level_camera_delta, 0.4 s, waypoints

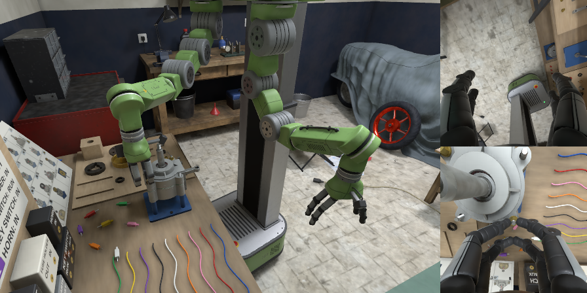R -239 487 600, 0 100 0, 48 -1 -87, 7, tips 18 -11 146, 18 12 146, -18 4 144, -18 -7 144. L 340 575 535, 0 100 0, -100 0 -3, 126, tips 18 74 147, 18 -74 147, -18 -74 147, -18 74 147. Base. Camera 645, 0 52 85, 100 1 0

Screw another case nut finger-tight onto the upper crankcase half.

R497500510501565500493t501514494i500481492m500487494r500512495 L500500500 B500500500
